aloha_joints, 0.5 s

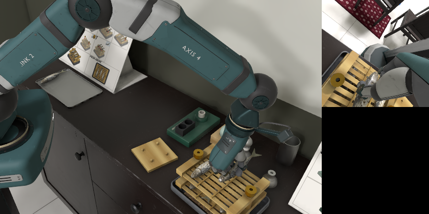R joints 13 43 82 69 141, 596 -111 1002, 33 32 -89, -84 -33 -43, 0, tips 38 40 120, 21 42 63, 5 44 120. Torso joints 708. Base. Camera 343 -625 1597, 12 79 -60, 99 -15 1
[0.222, 0.752, 1.436, 1.200, 2.454, 0.00, 0.038, 0.040, 0.120, 0.021, 0.042, 0.063, 0.005, 0.044, 0.120, 0.708, 0.000, 0.000, 0.000]

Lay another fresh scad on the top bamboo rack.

[0.241, 0.834, 1.400, 1.168, 2.503, 0.00, 0.032, 0.041, 0.120, 0.021, 0.042, 0.063, 0.005, 0.048, 0.121, 0.708, 0.000, 0.000, 0.000]
